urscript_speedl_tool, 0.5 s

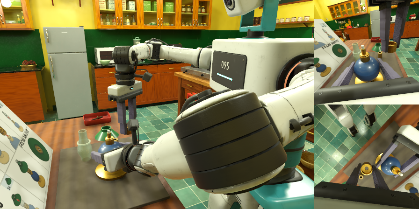R -108 313 683, 0 100 0, -52 0 -85, 41. L -167 358 605, -57 34 75, 79 0 61, 85. Base. Camera 435, 0 31 95, 100 1 0

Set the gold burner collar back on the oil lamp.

speedl(in_tool([0.004, 0.056, -0.069, 0.00, 0.01, -0.70]), a=5) # right
rq_move(196) # right
speedl(in_tool([0.000, 0.000, 0.000, 0.00, 0.00, 0.00]), a=5) # left
rq_move(104) # left
set_base([0.000, 0.000, 0.000])
